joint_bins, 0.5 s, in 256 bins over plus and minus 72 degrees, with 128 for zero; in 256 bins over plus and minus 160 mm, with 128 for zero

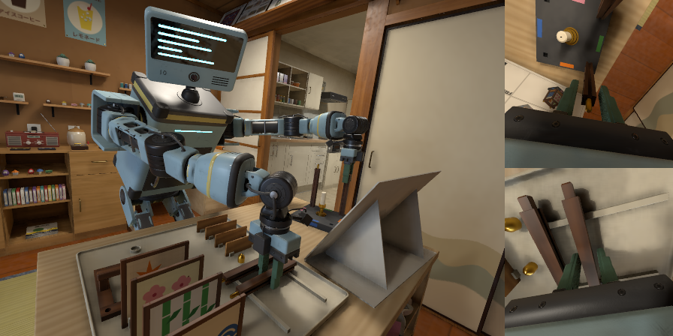R joints 111 2 -74 26 71 -86 119, 699 -144 20, 0 0 -100, 99 -12 0, 28. L joints 131 38 -94 54 94 -94 22, 660 379 175, 1 1 -100, -10 100 0, 34. Torso joints 327. Base. Camera 957 -531 360, -64 74 -19, 74 67 9

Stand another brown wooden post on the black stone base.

129 132 129 137 128 125 131 0 130 128 129 127 128 126 128 80 128 128 128 128
